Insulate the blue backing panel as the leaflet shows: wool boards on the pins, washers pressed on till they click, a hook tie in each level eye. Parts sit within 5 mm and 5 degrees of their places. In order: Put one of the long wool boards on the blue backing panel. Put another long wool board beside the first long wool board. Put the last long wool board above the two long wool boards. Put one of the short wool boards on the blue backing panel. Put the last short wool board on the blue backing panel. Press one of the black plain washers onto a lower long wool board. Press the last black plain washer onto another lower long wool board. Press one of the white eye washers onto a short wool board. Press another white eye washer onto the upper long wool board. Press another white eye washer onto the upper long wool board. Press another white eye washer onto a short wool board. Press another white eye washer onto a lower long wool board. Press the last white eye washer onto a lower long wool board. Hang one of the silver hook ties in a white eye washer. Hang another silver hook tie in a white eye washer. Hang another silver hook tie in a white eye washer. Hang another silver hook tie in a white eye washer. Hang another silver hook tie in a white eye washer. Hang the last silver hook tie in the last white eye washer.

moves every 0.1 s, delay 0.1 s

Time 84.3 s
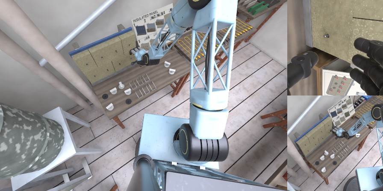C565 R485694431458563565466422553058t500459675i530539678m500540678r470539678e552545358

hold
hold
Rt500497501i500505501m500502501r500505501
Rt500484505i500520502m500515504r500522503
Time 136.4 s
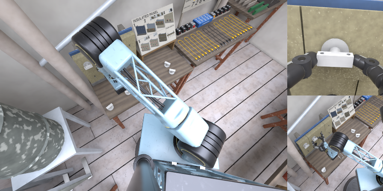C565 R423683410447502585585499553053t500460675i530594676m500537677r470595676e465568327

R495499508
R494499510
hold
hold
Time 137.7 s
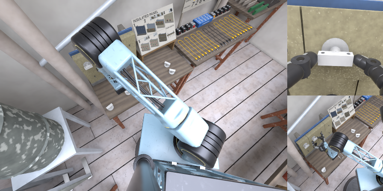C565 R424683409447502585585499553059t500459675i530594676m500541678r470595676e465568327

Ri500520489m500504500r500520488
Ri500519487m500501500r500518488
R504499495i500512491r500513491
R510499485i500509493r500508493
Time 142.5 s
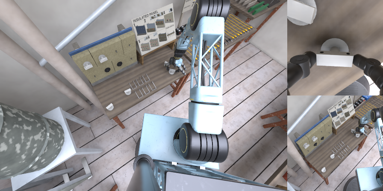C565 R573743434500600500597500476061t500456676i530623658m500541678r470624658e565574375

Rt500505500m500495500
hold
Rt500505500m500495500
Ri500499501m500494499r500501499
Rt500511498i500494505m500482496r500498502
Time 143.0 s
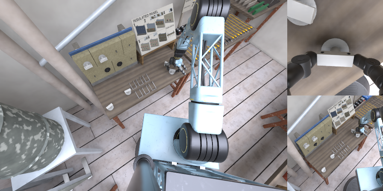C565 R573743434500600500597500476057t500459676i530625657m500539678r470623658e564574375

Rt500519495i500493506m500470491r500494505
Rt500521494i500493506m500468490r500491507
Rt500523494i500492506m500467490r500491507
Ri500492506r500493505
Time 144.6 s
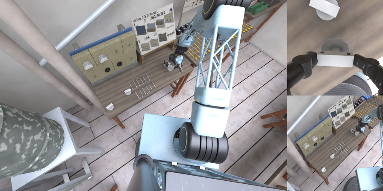C565 R565725433492599514598510485053t500461675i530599675m500537678r470603673e571557365

R457479489516491508500
R456482489516491508500
R455484489517492507500
R455486489517492507500e528505495
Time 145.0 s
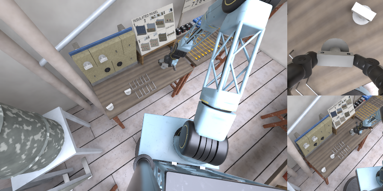C565 R548716429479592533598522501053t500461675i530599675m500537678r470603673e583549358

R454487489518492507500e523509499
R454488489518492507500
R454489489518492506500
R453489489518493506500
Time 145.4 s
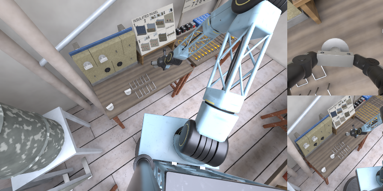C565 R529710425468580551595527517053t500461675i530599675m500537678r470603673e590551357

R452489489519493505500
R453490489519494505500
R453490490519494505500
R454490490519495504500e481529522
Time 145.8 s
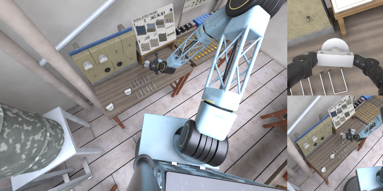C565 R510705421458562566591526533053t500461675i530599675m500537678r470603673e588558362

R453490490520495504500e474531524
R452490490520496503500e471534524
R452491491520496503500e469538523
R453490493520497503500e465539522
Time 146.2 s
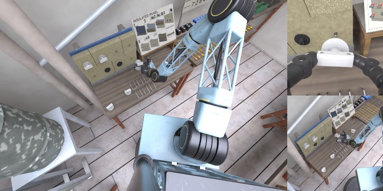C565 R491700417451542576587519546053t500461675i530599675m500537678r470603673e579569371

R452491495521497503500e462540521
R451491497521498503500e459541519
R453493500519499503500e458539515
R455493504518499503500
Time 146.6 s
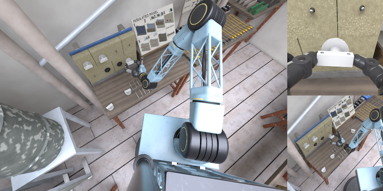C565 R472695415446518582584508553053t500461675i530599675m500537678r470603673e564583378

R462495509514500502500
R473497514508500501500
R484498513
hold
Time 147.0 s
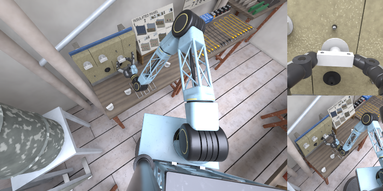C565 R457692418446501584584500554053t500461675i530599675m500537678r470603673e551593381

hold
hold
hold
R499492502
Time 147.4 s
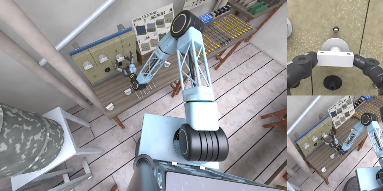C565 R455692420446500584584500554053t500461675i530599675m500537678r470603673e550593381

R497483504500501499500
R496478505
R496479505500501499500
R496486506
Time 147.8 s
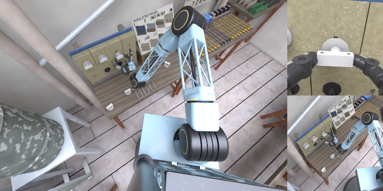C565 R454686421446501584584499554053t500461675i530599675m500537678r470603673e551588380

R496492507
R496498506
R496499506
R496500506
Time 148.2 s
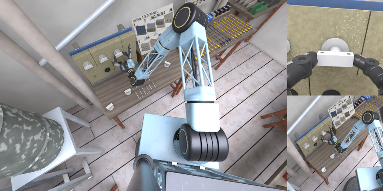C565 R452683424447501585585499553053t500461675i530599675m500537678r470603673e551585379

R496500506
hold
hold
hold
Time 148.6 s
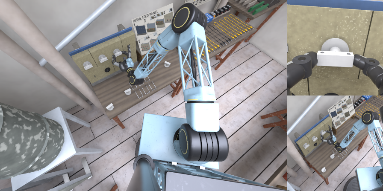C565 R451683426447501585585499553053t500461675i530599675m500537678r470603673e550585379

hold
R498500503
R496500506
R495500508
R496499507500501500500
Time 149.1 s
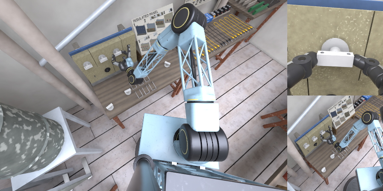C565 R450683427447501585585499553053t500461675i530599675m500537678r470603673e549586379

R496499507
R494499510
hold
R495499509
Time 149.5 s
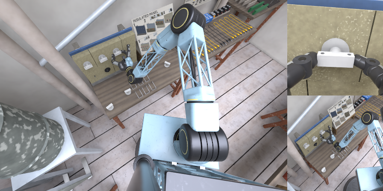C565 R449683429447501585585499553053t500462675i530599675m500538677r470603673e548586380

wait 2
R498499505t500511498m500482496r500503499
R500499502t500499500m500499500r500501500
R501499500m500500501
R502499498m500500501
R503499497t500500499m500500499
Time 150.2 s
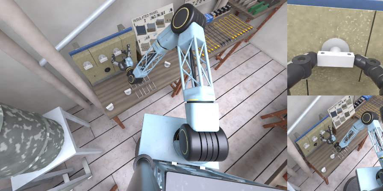C565 R450683428447501585585499553057t500460675i530599675m500540678r470604673e549586379

R503499496t500499500i500502499m500500499r500502499
Rt500495500i500505497m500504499r500505497
Rt500493500i500514491m500507500r500509494
Rt500493501i500514491m500505501r500515489
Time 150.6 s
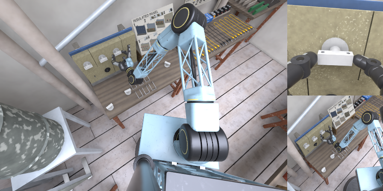C565 R450683427447501585585499553060t500458675i530600674m500541677r470604673e549586379

Rt500496501i500515490r500511492
Rt500499501i500513490r500507495
R504500494i500510492r500510492
R511500484r500508493
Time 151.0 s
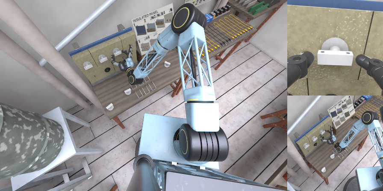C565 R450683427447501585585499553071t500452676i530619662m500546678r470616664e550586379

R514502473498500498500i500505496r500505496e503492498
R512504465494500495500r500505496e501485496
R505508461490500492500e497479494
R500511460487499489500e492475491
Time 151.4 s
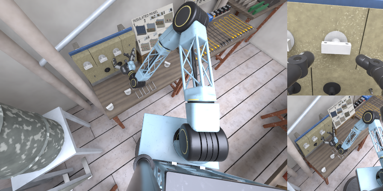C565 R455684417447506585585498553070t500452676i530623658m500546678r470622659e551583378

R495514460485499487500i500502498
R491514460484499487500
R489515461483499487500
R487516462483499486500
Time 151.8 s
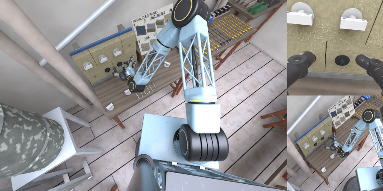C565 R454690401449530581584495554070t500452676i530623659m500546678r470623659e546574375

R486517464483499486500
R485518464483499486500
R485518465483498487500i500503497
R484517464483498487500
